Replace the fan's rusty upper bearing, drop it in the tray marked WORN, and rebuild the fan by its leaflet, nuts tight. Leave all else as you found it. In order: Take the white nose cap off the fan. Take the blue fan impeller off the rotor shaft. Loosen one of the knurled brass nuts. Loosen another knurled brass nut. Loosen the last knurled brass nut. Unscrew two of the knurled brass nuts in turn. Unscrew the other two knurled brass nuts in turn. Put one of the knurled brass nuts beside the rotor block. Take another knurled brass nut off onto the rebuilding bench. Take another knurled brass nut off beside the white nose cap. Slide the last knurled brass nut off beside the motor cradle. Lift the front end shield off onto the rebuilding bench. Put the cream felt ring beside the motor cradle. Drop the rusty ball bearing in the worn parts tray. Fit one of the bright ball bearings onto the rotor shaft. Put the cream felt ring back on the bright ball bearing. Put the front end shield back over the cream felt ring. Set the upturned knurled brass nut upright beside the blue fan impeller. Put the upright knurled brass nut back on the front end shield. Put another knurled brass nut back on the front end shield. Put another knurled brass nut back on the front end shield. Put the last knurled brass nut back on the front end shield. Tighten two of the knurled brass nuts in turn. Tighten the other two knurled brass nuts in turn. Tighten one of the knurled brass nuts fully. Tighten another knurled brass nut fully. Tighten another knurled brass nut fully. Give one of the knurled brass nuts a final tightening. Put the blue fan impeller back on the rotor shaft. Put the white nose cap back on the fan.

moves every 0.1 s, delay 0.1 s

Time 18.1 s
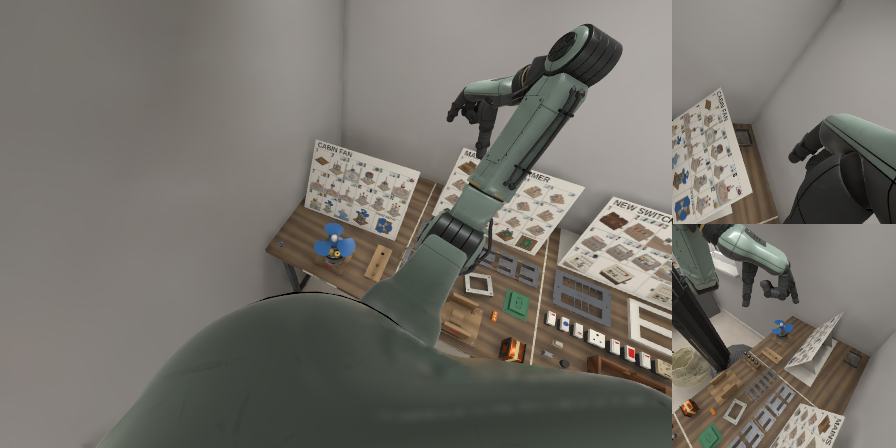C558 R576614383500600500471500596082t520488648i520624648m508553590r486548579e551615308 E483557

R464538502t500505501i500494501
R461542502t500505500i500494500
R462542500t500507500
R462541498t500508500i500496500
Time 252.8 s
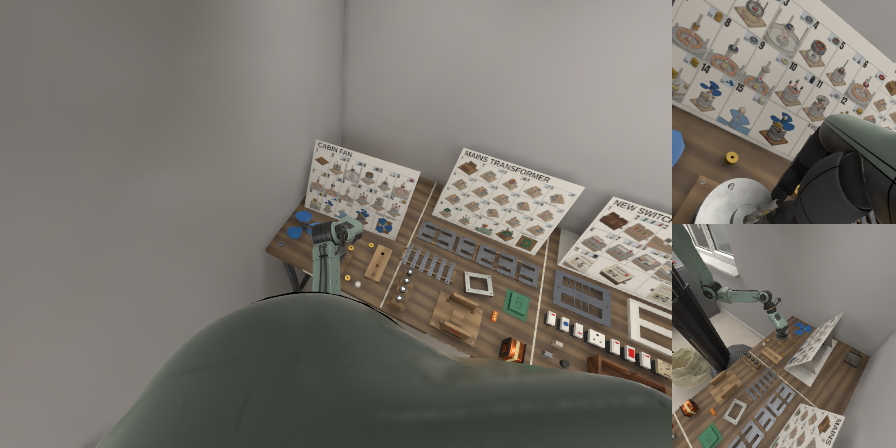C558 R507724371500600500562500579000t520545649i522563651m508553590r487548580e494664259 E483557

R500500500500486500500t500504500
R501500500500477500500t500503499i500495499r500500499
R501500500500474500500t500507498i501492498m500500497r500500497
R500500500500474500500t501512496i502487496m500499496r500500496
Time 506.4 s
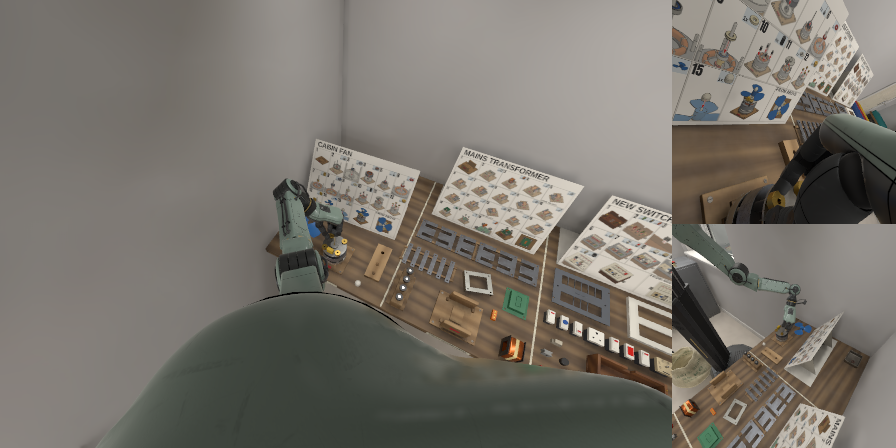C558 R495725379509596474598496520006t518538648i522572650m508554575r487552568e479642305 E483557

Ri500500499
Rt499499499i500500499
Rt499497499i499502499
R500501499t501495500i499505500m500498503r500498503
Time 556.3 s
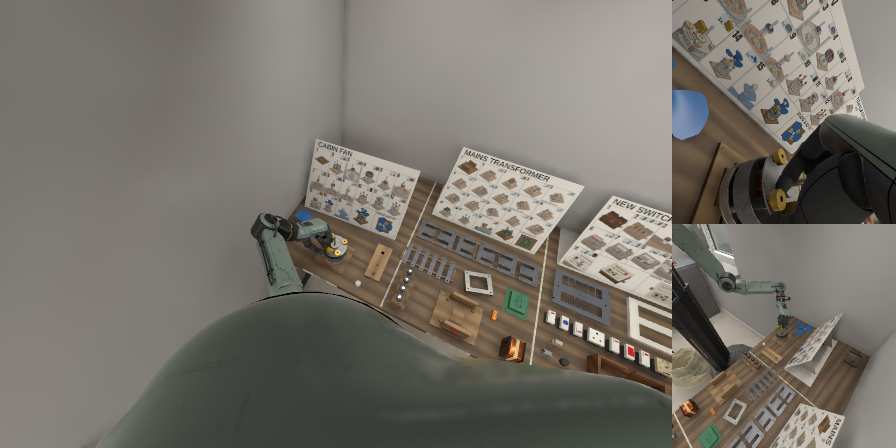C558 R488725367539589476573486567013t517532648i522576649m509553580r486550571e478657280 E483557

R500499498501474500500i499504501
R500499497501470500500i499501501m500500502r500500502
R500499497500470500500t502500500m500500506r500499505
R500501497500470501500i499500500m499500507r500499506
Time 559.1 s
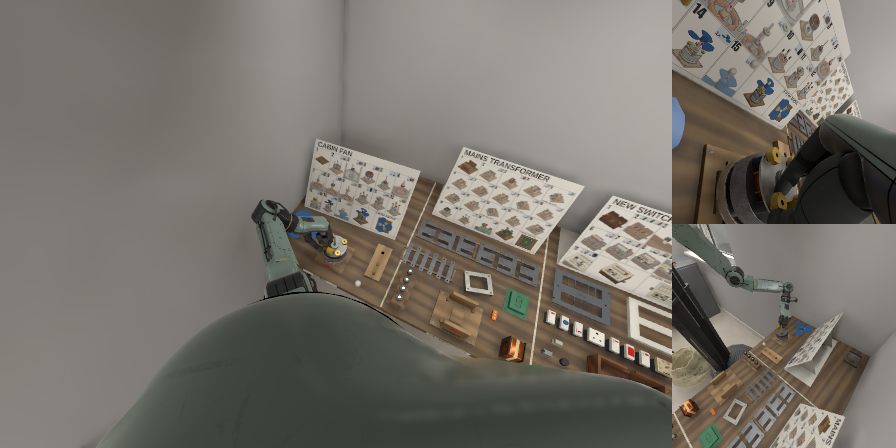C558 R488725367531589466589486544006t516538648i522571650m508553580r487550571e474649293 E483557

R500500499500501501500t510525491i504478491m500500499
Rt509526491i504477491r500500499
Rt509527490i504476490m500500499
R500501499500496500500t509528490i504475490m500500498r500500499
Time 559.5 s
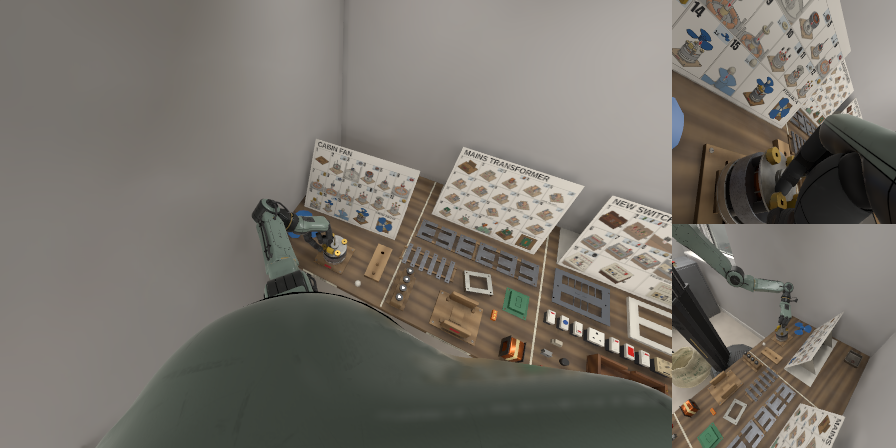C558 R488725368530589466589486543005t517538648i521571650m508553579r487551570e474649294 E483557

R499501498500485500500t510529489i505475489
R499500497500477500500
R499500496500479500500t505517495i502485495
R500503498500488500500t496501500i496497499m500500501
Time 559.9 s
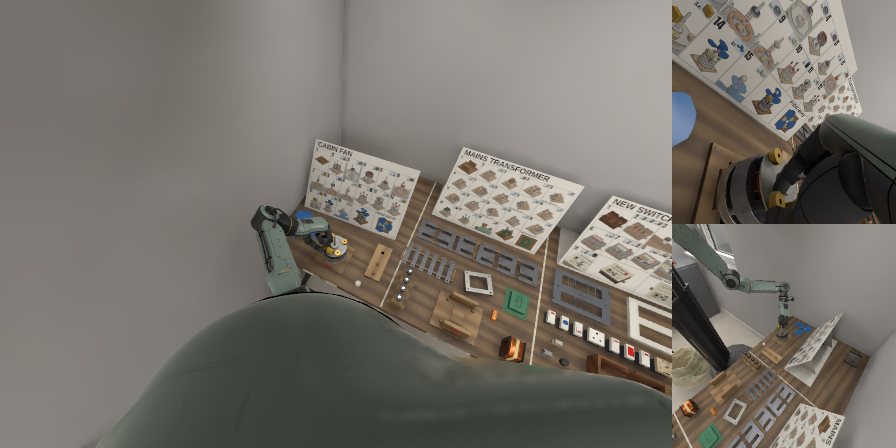C558 R488725367536589472579486560005t521538648i527571650m508553577r487551569e476655285 E483557

Rt494499500i494500500
Rt496499500i499499499
Rt498499499i499500499
hold
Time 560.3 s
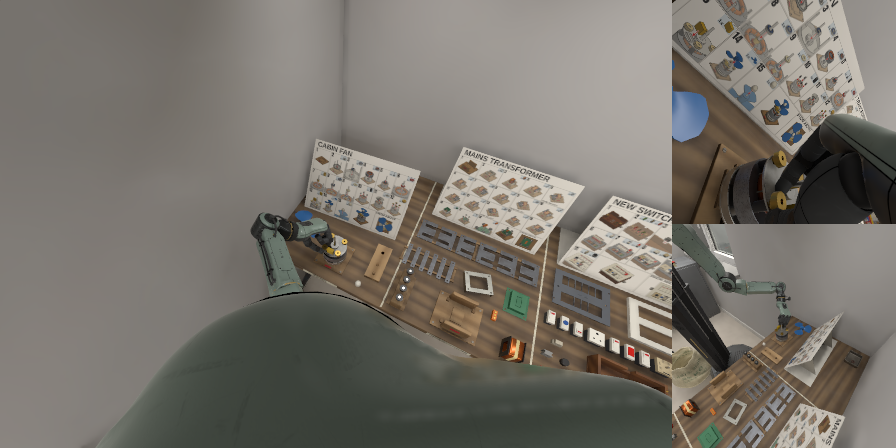C558 R488725367539589476572486568009t518536649i522574650m508553578r487551569e478657279 E483557

Rt499496500i499503500
Ri499503500
R500500499500495500500t500498500i499504500
R500499499500483500500i499504500
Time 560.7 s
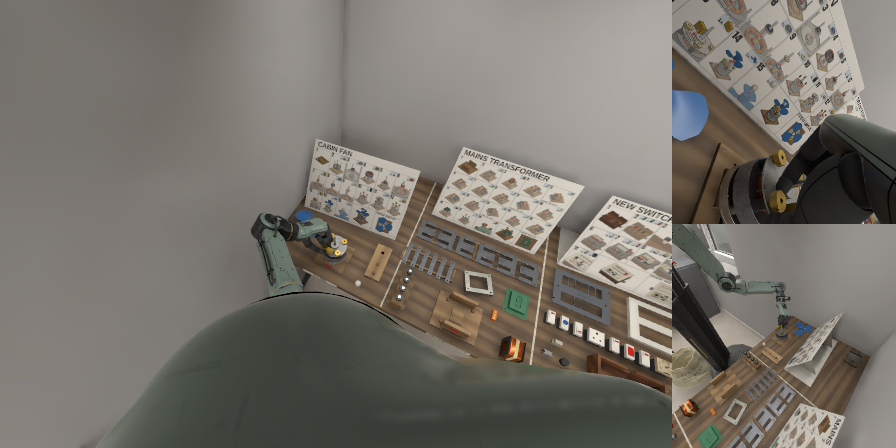C558 R488725367539589476572486568012t517533648i521574649m508553578r487551569e478657279 E483557

R500498498500473500500
R500498497501470500500i499502500
R500500497501470501500t501500500m500500502r500499504
R500502498501470501500i500500501m500501505r500499506
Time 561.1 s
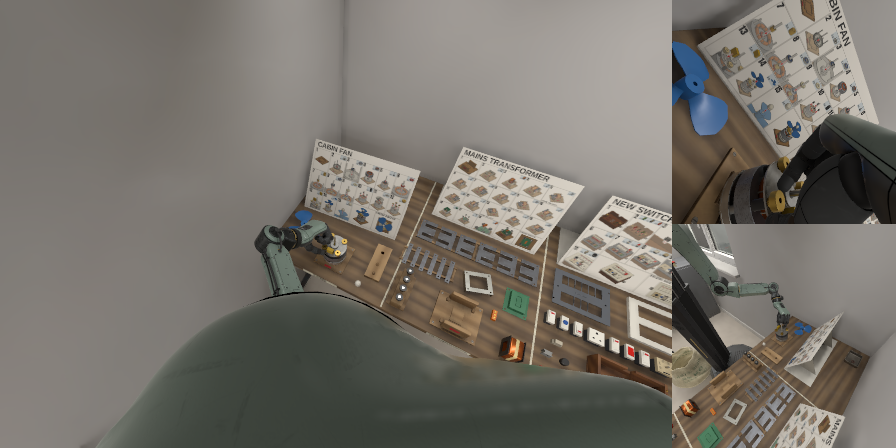C558 R488725367545589490546487588014t517533648i520578649m508553578r487551569e484663265 E483557

R500501499501476500500t502502501m500499511r500498510
R500500499501488500500t501503501i500497501
R500499500501496500500t501498501i500495500
R500500501i501494500
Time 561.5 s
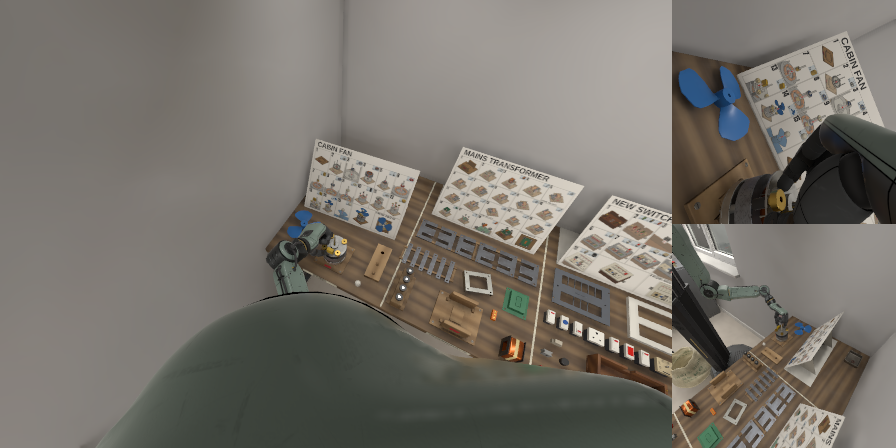C558 R488725367545589505515487598013t519533649i521578650m508552588r487548579e490665253 E483557

Ri501493500
Rt501505499i501496499
Rt502515497i502488496m500500498r500500498
Rt503527492i504478490m500500496r500500496
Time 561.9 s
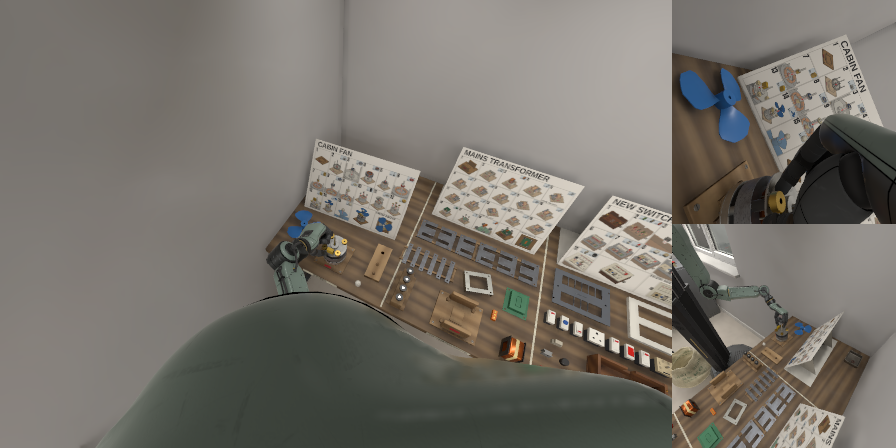C558 R488725367545589506514486598012t519531649i521573651m508552589r487548580e490665252 E483557

Rt504534487i506469485
Rt503532488i505469486m500500496r500500496
R501501500500505500500i506469486m500500496r500500497
R501502501500515500500t504531488m500500496r500500497
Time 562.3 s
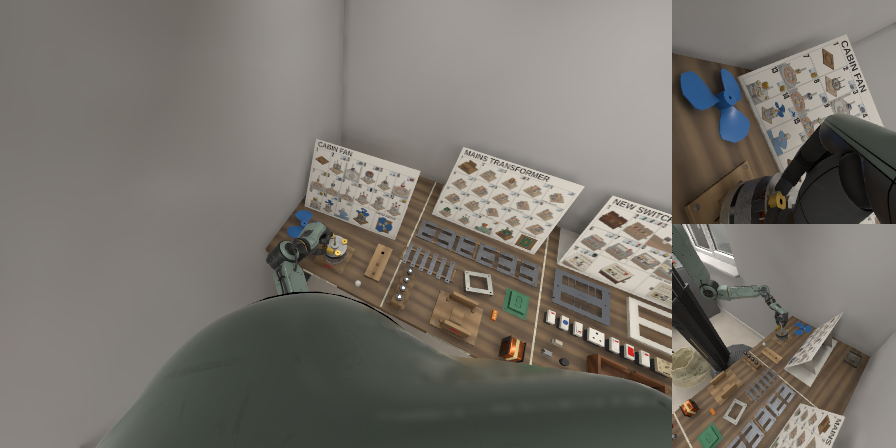C558 R488725367545589506514487598006t519537648i521572650m508552585r487548576e490665253 E483557

R500502502500522500500m500500496r500501497
R500501502500525500500t505529489i505471487m500500496r500501497
R500501502500526500500t507529489i506470487r500501497
R500501502500526500500t507531488i505470486m500500496r500501497
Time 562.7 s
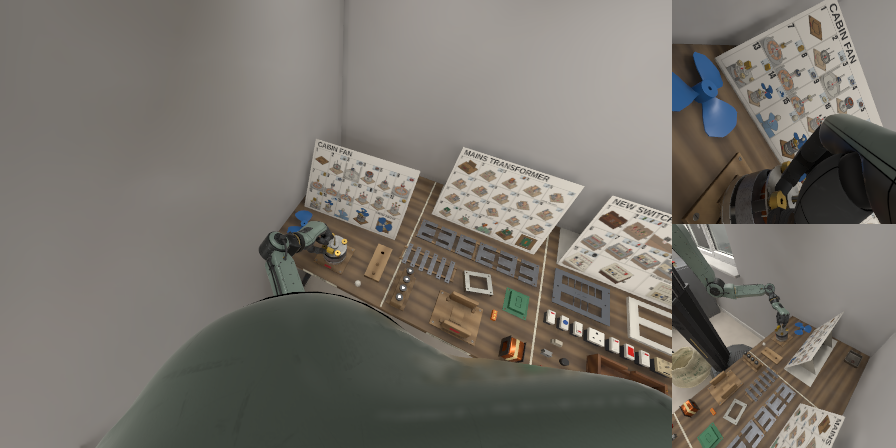C558 R488725367545589493542486590005t517538648i522571649m508552580r487549572e485663264 E483557

R500502502499525500500t508531488m500501497r500501497
R501501502499525500500i505471487
R501501501499526500500t512532488m500501499r500501498
R501501501499526500500
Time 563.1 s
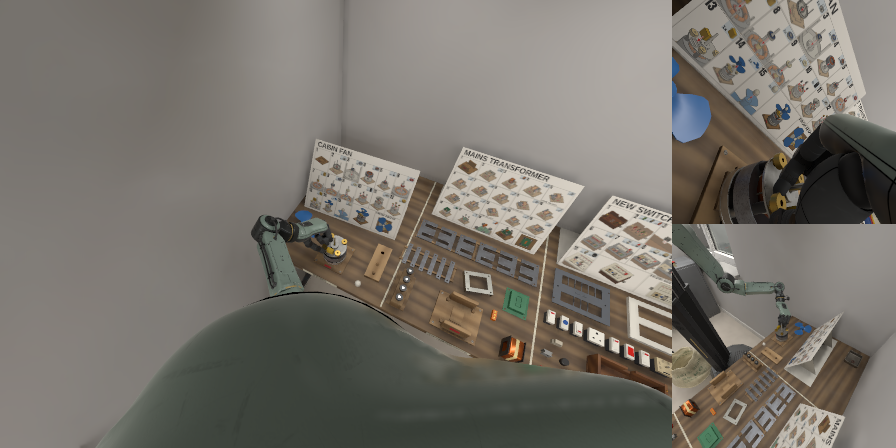C558 R488725368539589477573485567005t513537648i524569649m508553576r487550568e478657280 E483557

R501501500499522500500
R500500499t515533487r500501500
R499500498499503501500
R499500498499501501500t517533487i505473488
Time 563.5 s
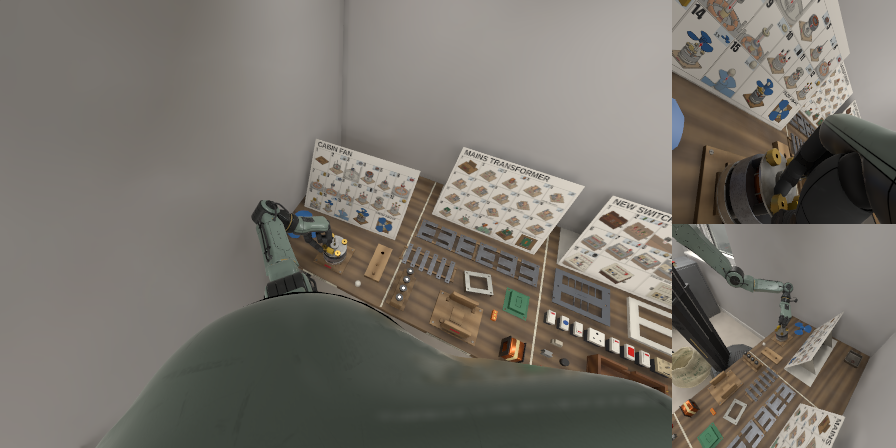C558 R488726367531589467589485544005t512537648i522569649m508554576r487551567e474649293 E483557

hold
hold
R498500498499489501500
R498500496499478501500t517533487i505473489
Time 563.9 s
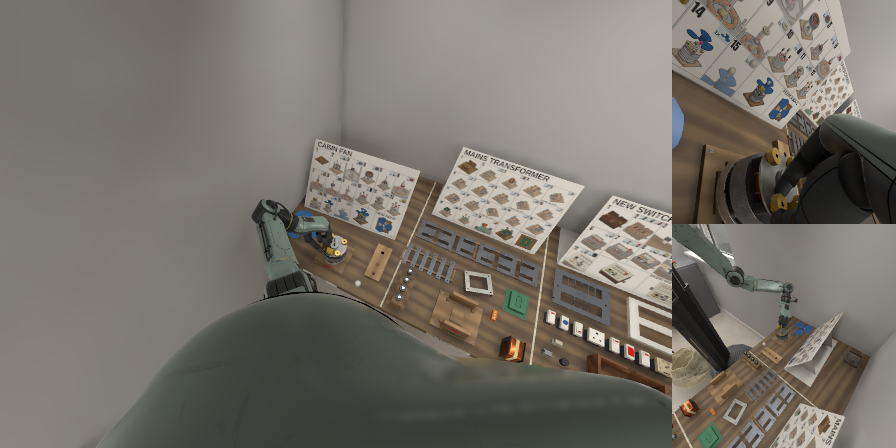C558 R488726368531589466589486544005t513537648i522570649m508554576r486552567e474649294 E483557

R498500495501477500500t512524492i503481493
R499500497501486500500t501507499i501493498
R500501498500495500500t495499500i500498499
Rt495498500i500498499
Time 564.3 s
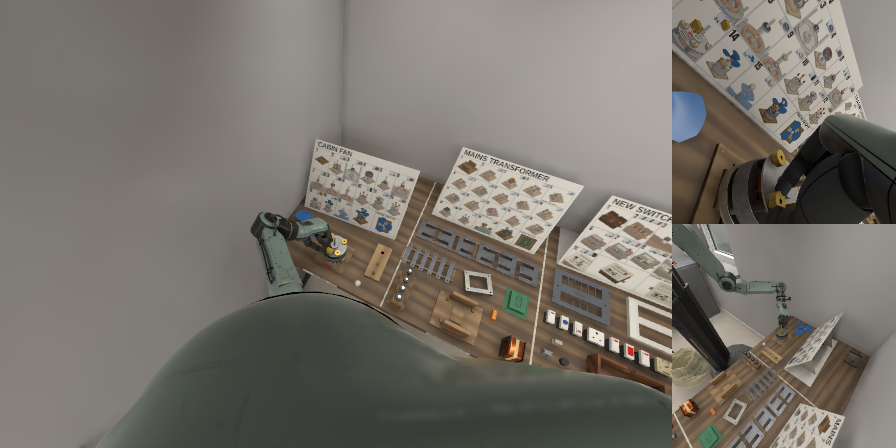C558 R488725368539589476573486567006t518538648i521572650m508554576r486552567e478657281 E483557

Ri500499499
Rt498499499i500499499
Rt499496499i500501499
Rt500496500i500502499
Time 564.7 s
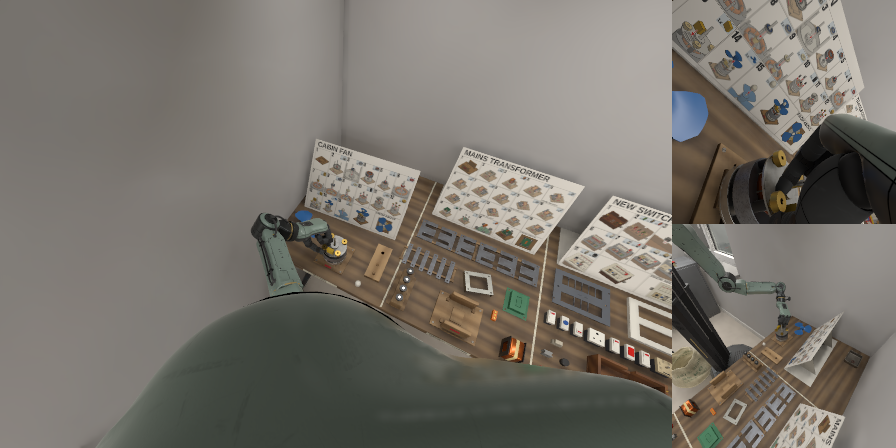C558 R488725367539589476573486567009t513536648i521573649m508554576r486552567e478657279 E483557

hold
hold
R500499500500497500500i499501500
R500499499500486500500
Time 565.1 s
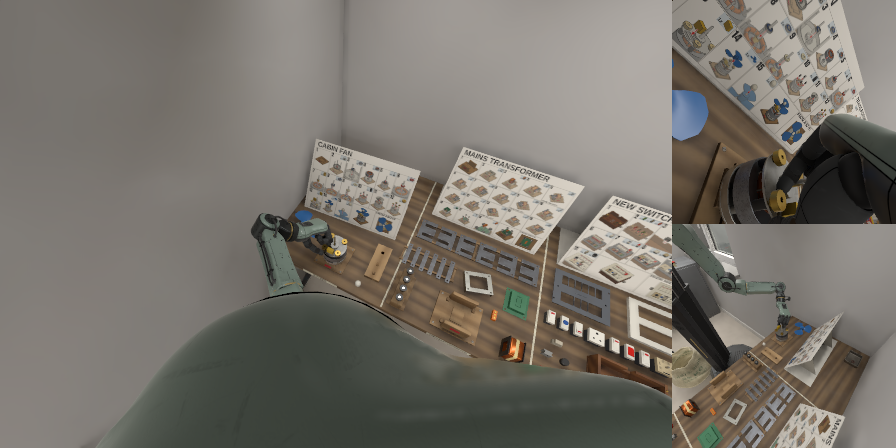C558 R488726367539589476573486567014t513532648i521575648m508554576r486552567e478657279 E483557

R499499498500475500500
R499499497500471500500t502500500i500501501m500500502r500498504
R500499497501470500500t503500500r500498505
R500501498501470501500m500500502
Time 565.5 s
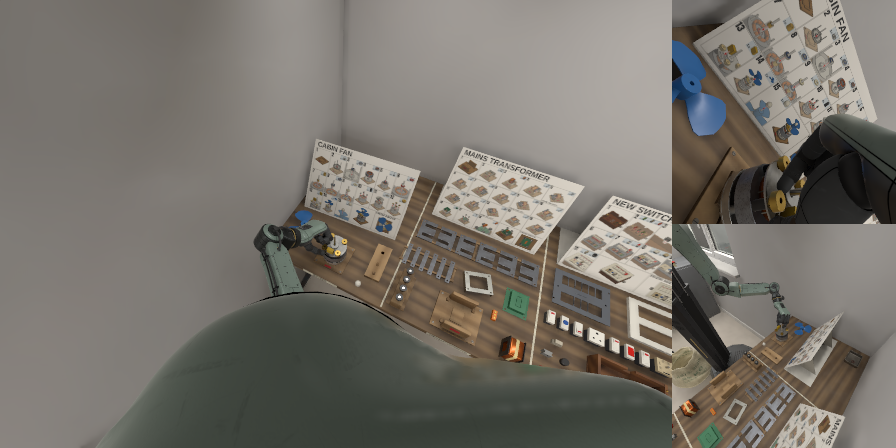C558 R488725367545589488549487586014t513531648i521576649m508554576r487552568e483662267 E483557

R500502498501473501500t505502501i500502501m500499512r500498509
R500501499501484500500t504504501i500498501
hold
Rt501499500i500495500r500500502
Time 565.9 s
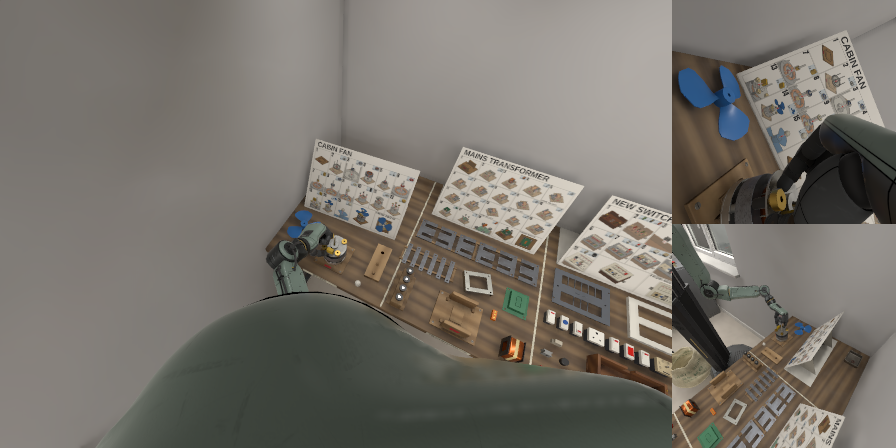C558 R488725367546589505515487598014t518532649i521578650m508552586r487548578e490665253 E483557

Ri501494500
Ri501494500
Rt501508499i501495498
Rt502521495i503483493m500500497r500500497
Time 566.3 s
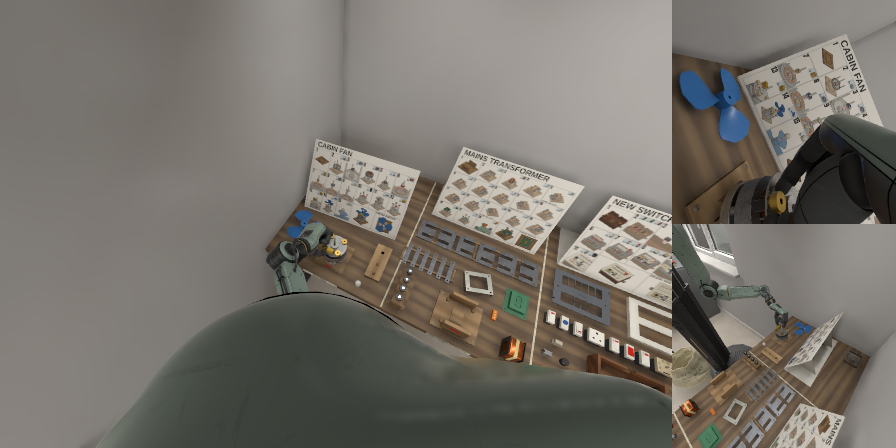C558 R488725367545589506514486598012t519531649i521573651m508552589r487548579e490665252 E483557

Rt503532489i505472487m500500496r500500496
Rt503531489i505471488
R501501500500502500500t504531488i506468485m500500496r500500497
R501501501500511500500m500500496r500500497
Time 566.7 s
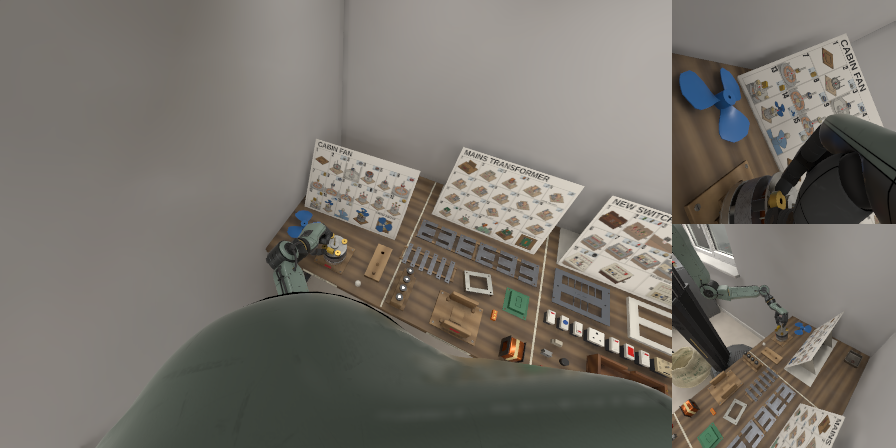C558 R488725367545589505515486598006t519538648i521572650m508553586r487548576e490665253 E483557

R500502502500520500500m500500496r500500497
R500501503500524500500t504529489m500500496r500501497
R500501502500525500500t505527490i505473488m500500496r500501497
R501501501500526500500t508531488i506471486r500501497
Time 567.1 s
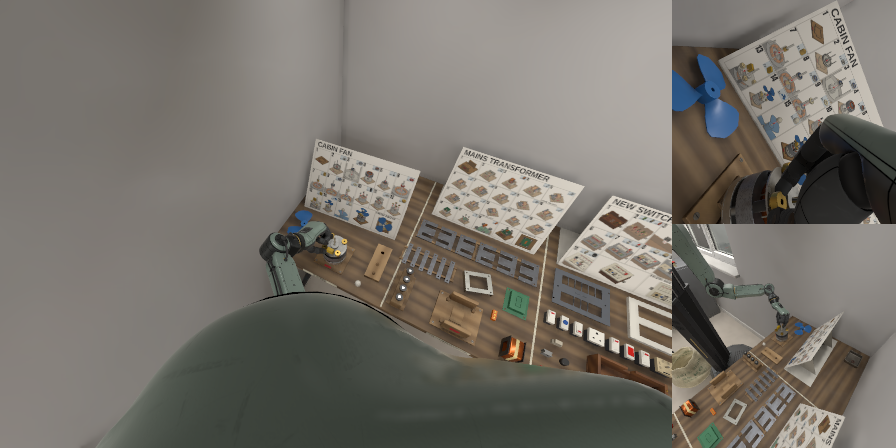C558 R488726367545589494539487591005t516538648i522571649m508553581r487549572e486663262 E483557

R501501501499526500500t509528490i504474489m500500497r500501497
R501501501499526500500t511531488i505471487m500501497
R501501501499526500500t513532488i504472488r500501498
R500503502498526500500i501472487r500502498
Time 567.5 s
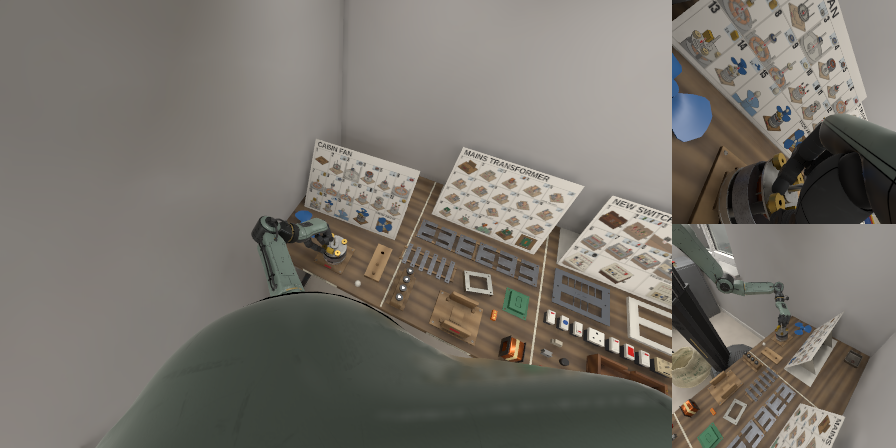C558 R488725368539589478571485569005t514537648i526569649m508553577r487550569e478658279 E483557

R502502500498524500500t513531488i504473488
R502500498499514500500
R501500497499505501500t516532488
hold
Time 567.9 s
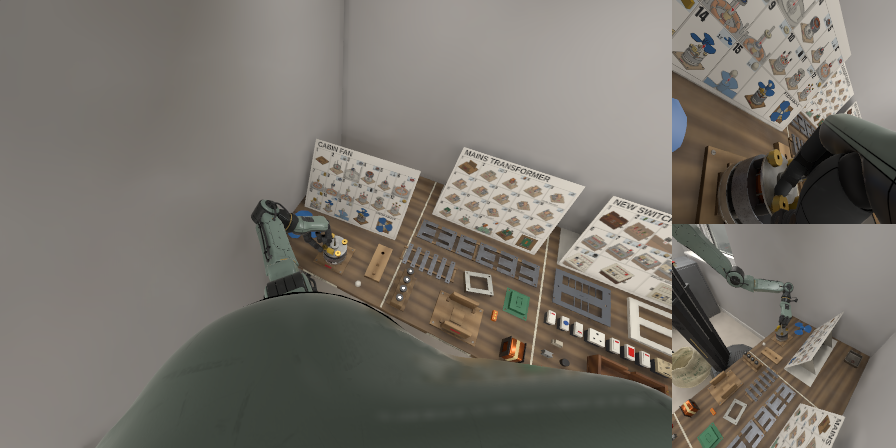C558 R488725368531589467589485544005t516538648i522569649m509554576r487552567e474649293 E483557

Rt503528489i505475489
Rt497520492i504479490
hold
R503503497t497520491i504479489
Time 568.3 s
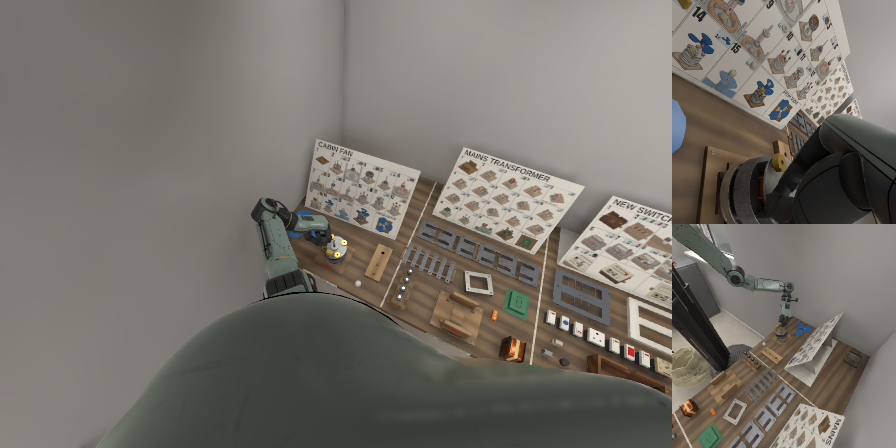C558 R487725368530589466589486543000t527550645i523561647m509554576r487552567e474648295 E483557

R502503498
R502503500t493495503i498510503m499499514r500496513
R502503501t493497503
R501502501
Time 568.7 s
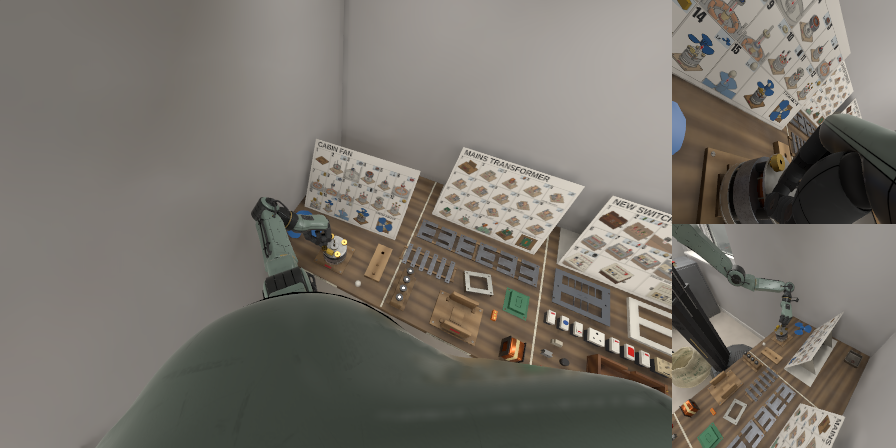C558 R488725369530589466589486543000t527549646i523562647m508553578r487551569e473647296 E483557

R501502501t494498501i500498500m500500502r500500502
R501501501t495500499i501494498m500500498r500501498
R501498501t495502499i501493498m500500497r500501497
R501494501i501495498m500500497r500501497
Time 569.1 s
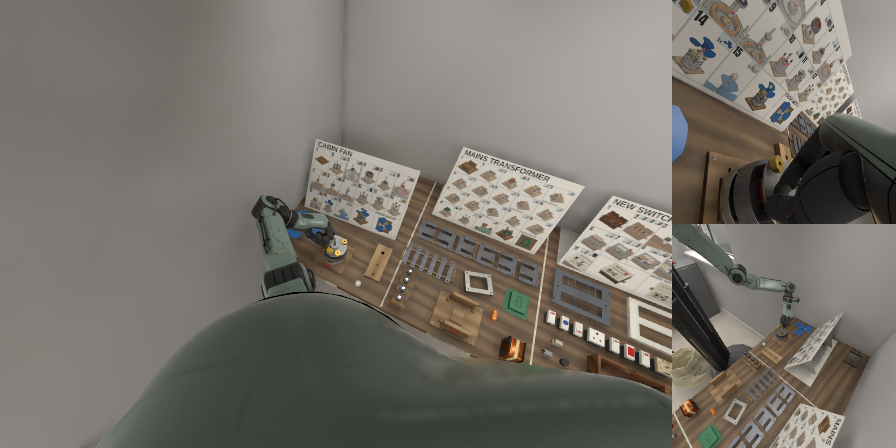C558 R487725370530589466589486543000t525549647i522566649m508552588r487548579e473646298 E483557

R501489501t496504499m500500497r500500497
R500488500500495500500m500500498r500500499
R499491497500487500500t497501500i500501501m500500501r500500501
R500496493500481500500t497493501i499507502m500500503r500499504
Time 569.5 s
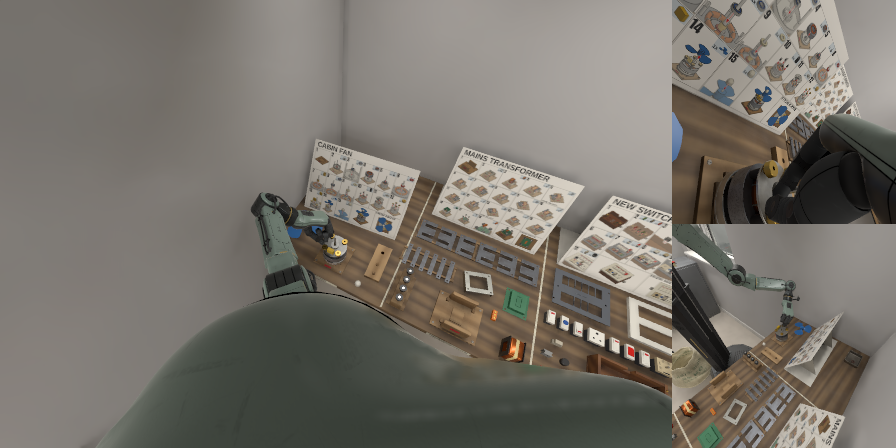C558 R488722371531589467588486545000t523548648i523564648m508553585r487549575e473648295 E483557

R500498492500478500500t497488501i498511502r500499504
R500499493500478500500t498492501i499507501m500500503
R500500495500481500500t499493500i499506500
R500500496500486500500t500494500i499506500m500500502
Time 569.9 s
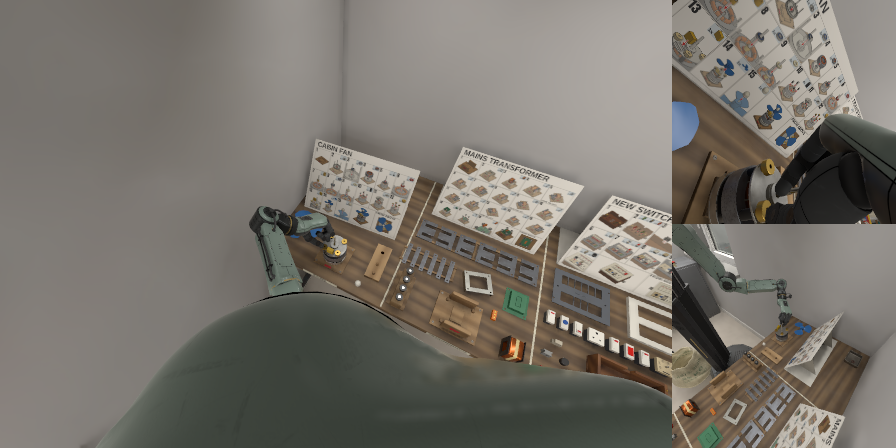C558 R488720369540589477570487570005t520539649i521573650m508553588r487548579e478657279 E483557

hold
hold
hold
hold
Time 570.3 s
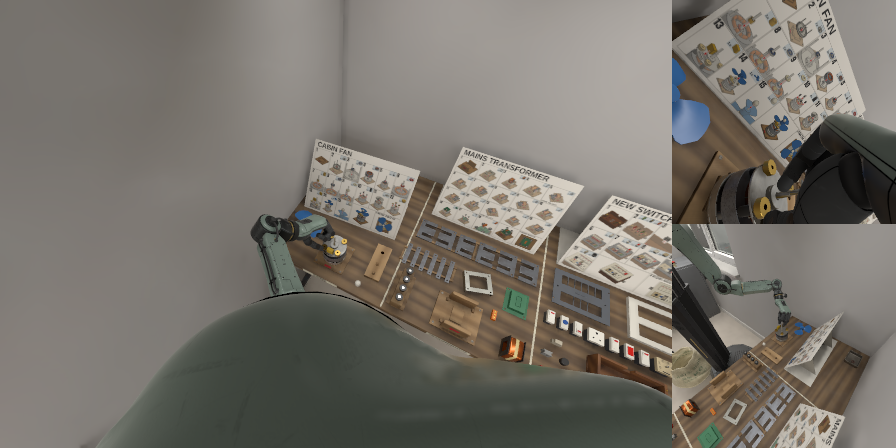C558 R488720368542589482561487578013t519534649i520579650m508553590r487548579e481660273 E483557

R500503498500490500500
R500507496500482500500
R500512495501483500500
R500514497501489500500t500502500i500498500
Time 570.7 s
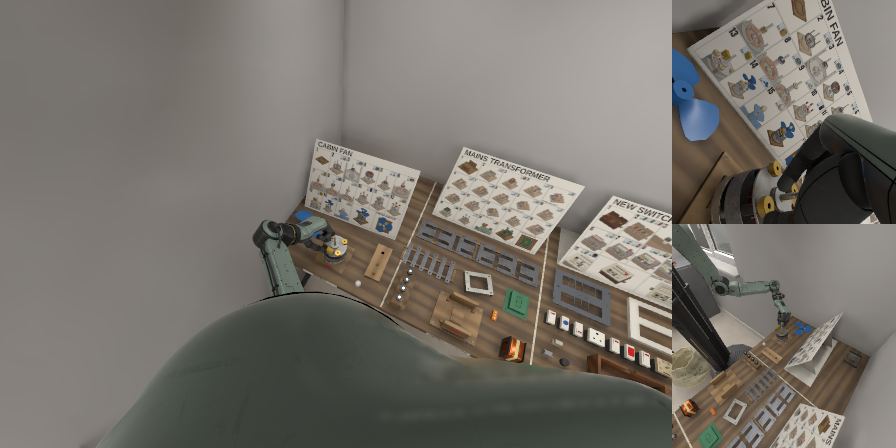C558 R488722367544589488550487585013t519533649i520579650m508553590r487548579e483662267 E483557

R500509499500494500500t500506500i501495500
hold
Ri501495500
R500500500t500499500i500495500
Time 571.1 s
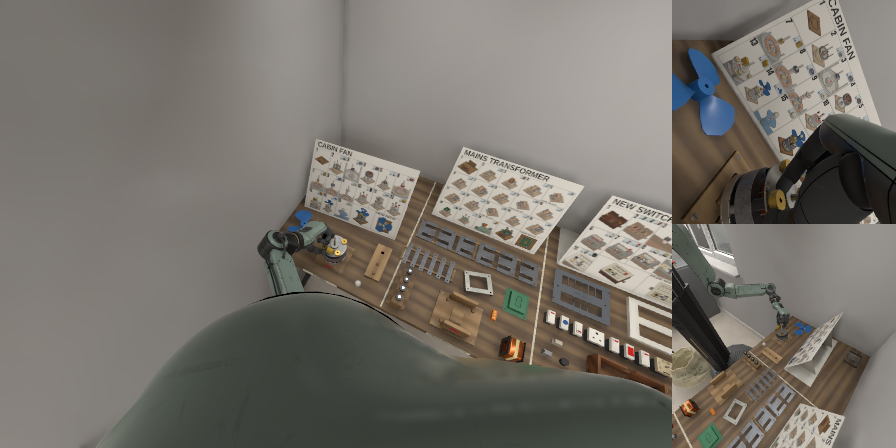C558 R488725367546589493540487590009t519536649i521575650m508553590r487548579e485663263 E483557

Rt501502499i500498499
Rt502514496i502487496m500500498r500501498
Rt503527491i504476490m500499496r500500496
R499500500500502500500t504535487i506468486
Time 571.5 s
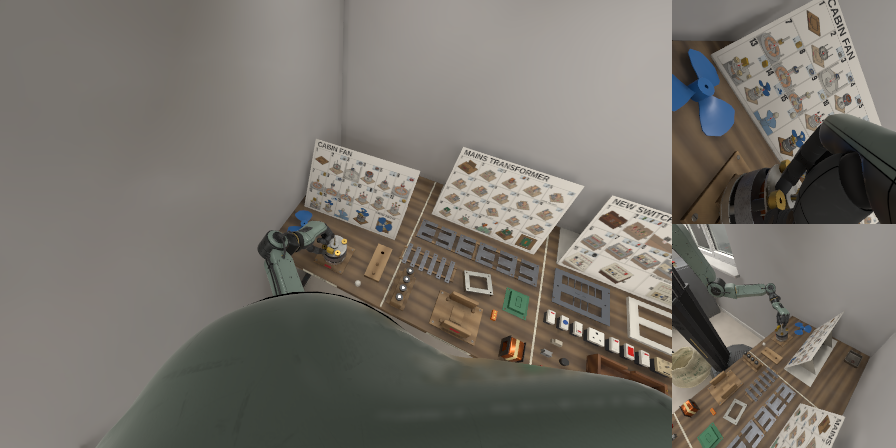C558 R488725367545589493541486590007t519537649i521573650m508553590r487548579e485663263 E483557

R499500501500510500500m500500496r500500496
R499500502500518500500t505533487m500500496r500500497
R499500503500522500500m500500496r500500497
R499500503500522500500i506469486m500500496r500501497
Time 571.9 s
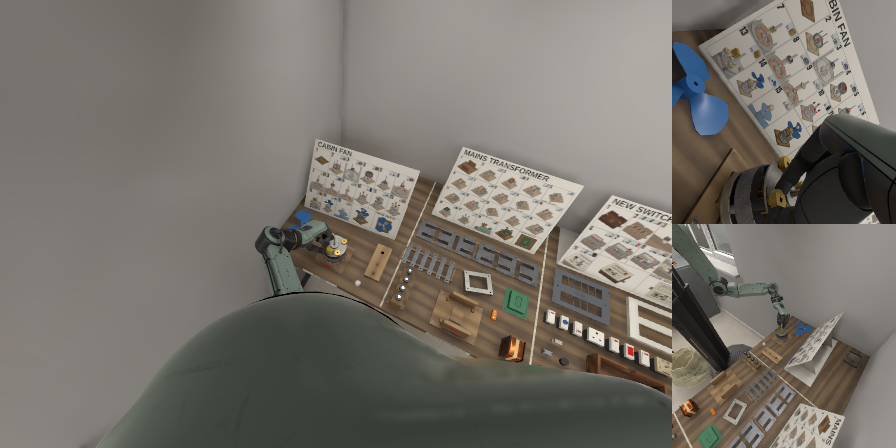C558 R488726367544589487553486584004t517539648i521572650m508553585r487549574e482662269 E483557

R499499502500514500500
Rt511533486m500500496r500501497
hold
Ri506471487m500500497r500501497
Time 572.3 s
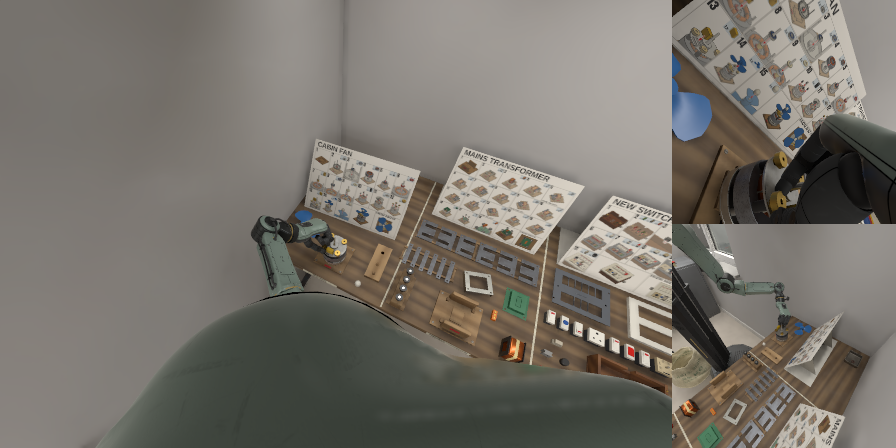C558 R488726367540589479569486571004t514539648i521571649m508553580r487549571e479658277 E483557

R499499501499502500500m500501497
R499499501499507500500
R499499501500512501500t512534487m500501498r500502499
R499499501500509501500
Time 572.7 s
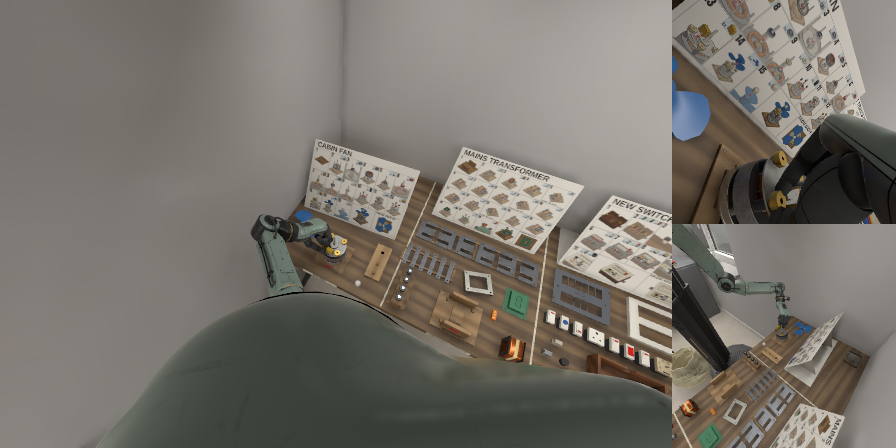C558 R488726367540589477572486568005t514539648i521571649m508553576r487550568e478657279 E483557

R499499500499504500500
Rt513534486
hold
R499499500500502500500
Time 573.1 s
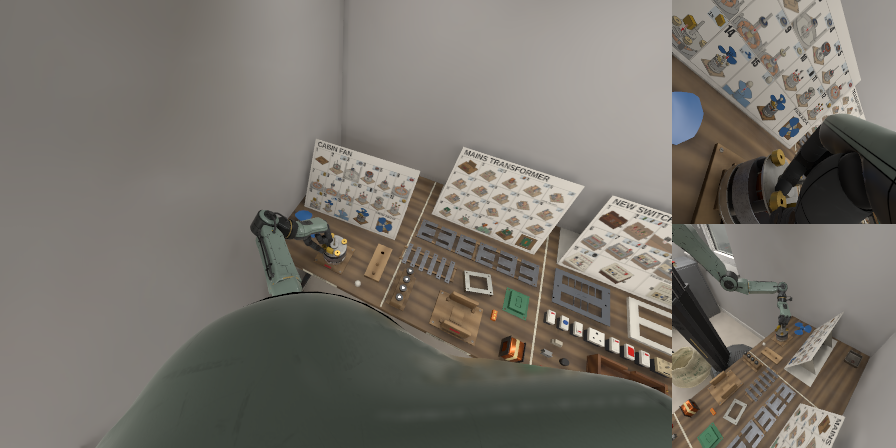C558 R488726367538589474577486562005t514538648i521571649m508554576r487552567e477655283 E483557

R500500500500508501500
R500500501500512501500t514535486
R500500500499509500500
hold
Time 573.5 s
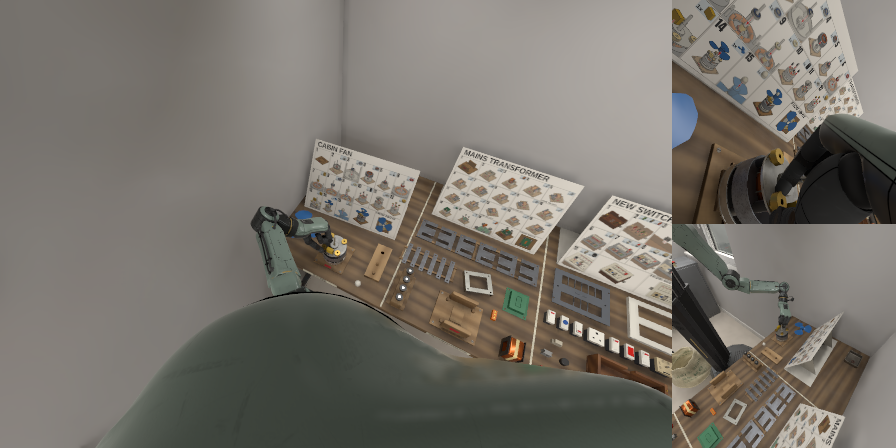C558 R488726368534589471582486555005t514538648i521571649m508554576r487552567e475653288 E483557

hold
R500500500500508500500t515539482i506468484
R500500500500513500500t516542480i508464482
R500500500500510500500t516543479
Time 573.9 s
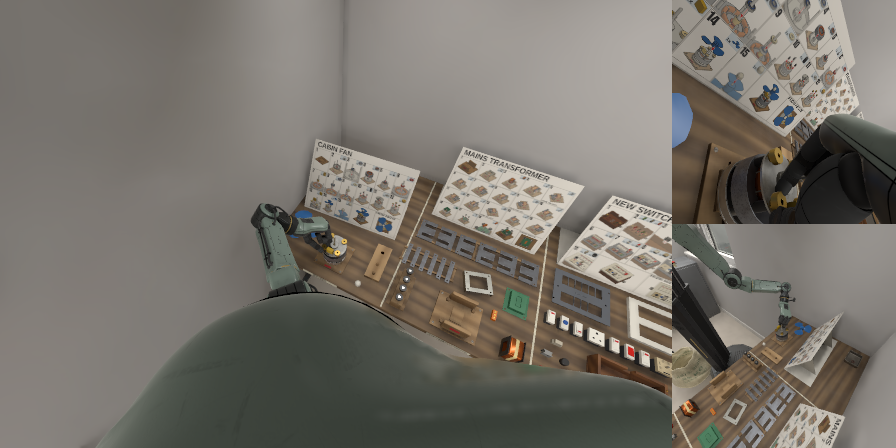C558 R488726368533589468586486549005t514539648i521571649m508554576r487552567e474651291 E483557

Ri507464481
Rt517543479i507464482
Rt518543479
R500500499499499501500
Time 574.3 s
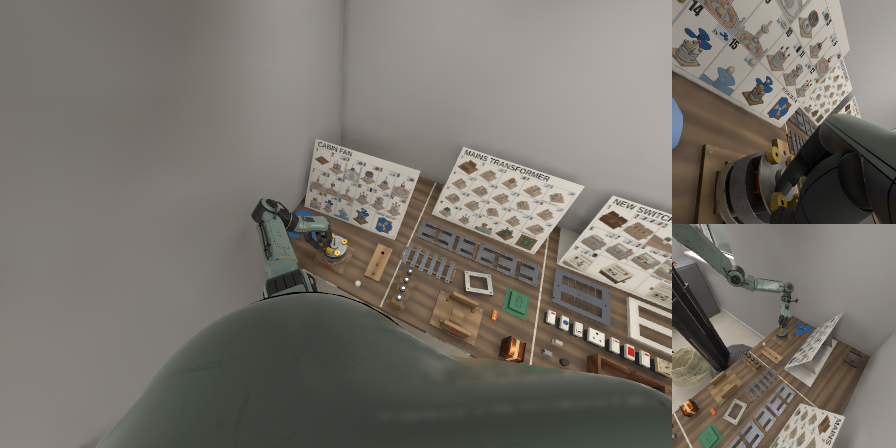C558 R488726368530589466590486542005t514539648i522571649m508554575r487552567e473648295 E483557

R499501498499490501500
R498501497500480500500
R499500497500477500500t513533487i505472487
R500500498500486500500t503511497i501489496
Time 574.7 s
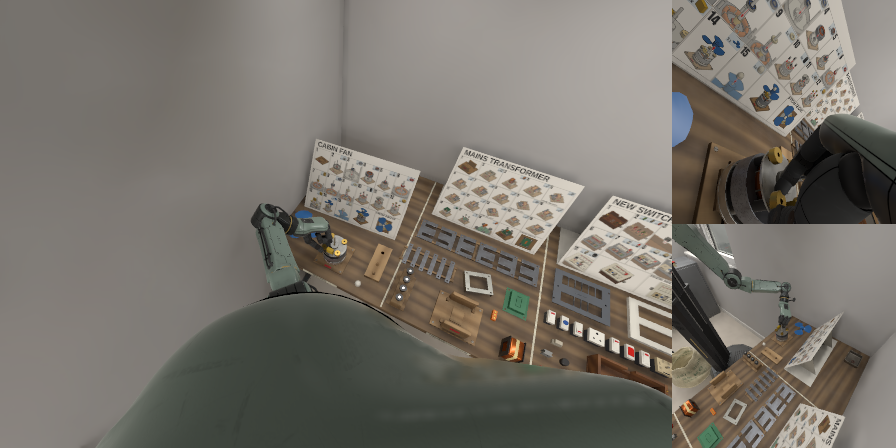C558 R488725367535589470582486556005t517539648i522572650m508554575r487552567e475653287 E483557

Rt496499500i501499500
R500501500501499500500t496499500
Rt497499500i501499500
R501500499500500500500t499500499i500500499
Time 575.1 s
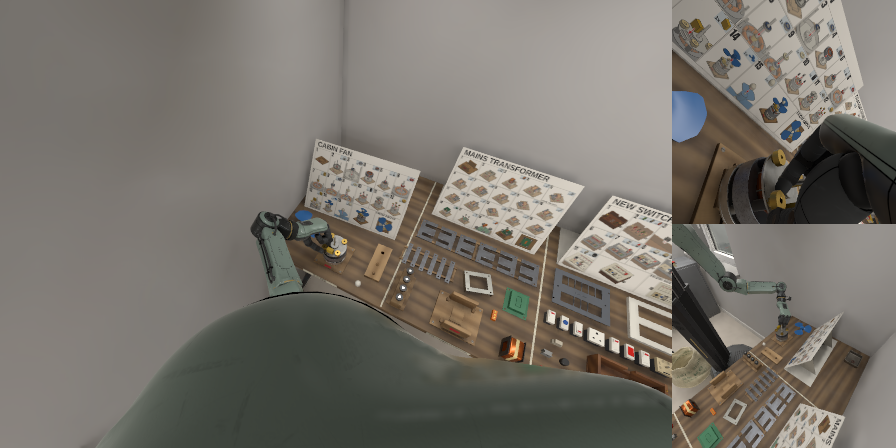C558 R488725367539589475574486566008t516537649i522574650m508554575r487552567e478657280 E483557

Rt499497499i500502499
Rt501493499i499506499m500499503r500498503
Rt502495500i498508500m500499507r500497507
Rt504498501i498509501r500497508
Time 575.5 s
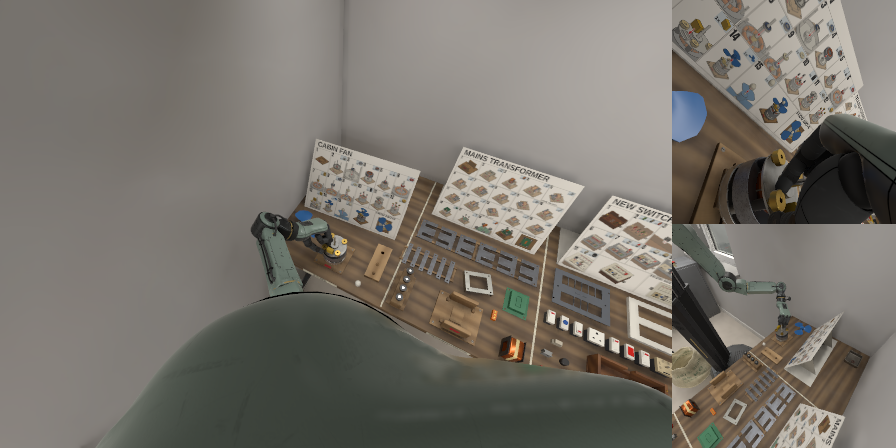C558 R488725367539589475574486566011t515534648i522574649m508554576r487552568e478657281 E483557

R500500500500499500500t503501501i498509501m500500505r500498508
R501499499500491500500i498509502r500499506
R501498499500482500500t501501500i498509501m500500503
R501500498500477500500i498509502
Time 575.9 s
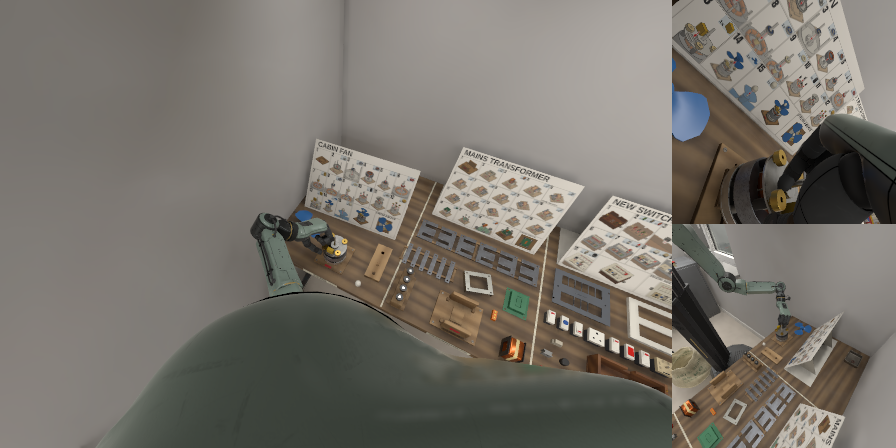C558 R488725367540589477570486570015t519532649i521579649m508553583r487548578e479658278 E483557

R501502498501478500500t501502500i499505501m500500506
R501502499501487500500t500505500i499502500
R501501500500495500500i500499500
Rt500504500
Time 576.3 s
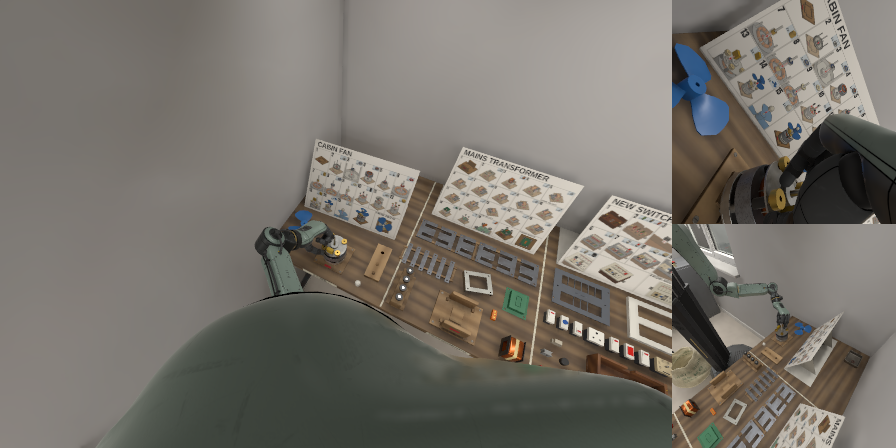C558 R488725367545589490548486587016t519534649i519585650m508552588r487548579e483662266 E483557

Rt500504500
Rt501503499i501495499
Rt502516495i503483496m500500498r500501498
Rt503530488i505469490m500500496r500500496
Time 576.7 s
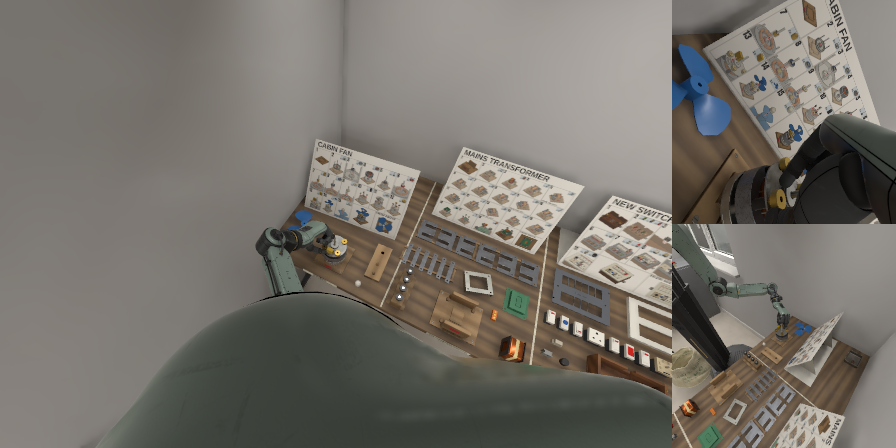C558 R488725367545589490547486587012t519537649i520584650m508552589r487548579e484662265 E483557

Rt505539482i507464484
Rm500500496r500500497
R500499502500502500500t506538482i506466485m500500496r500500497
R500500503500511500500t506538482m500500496r500500497
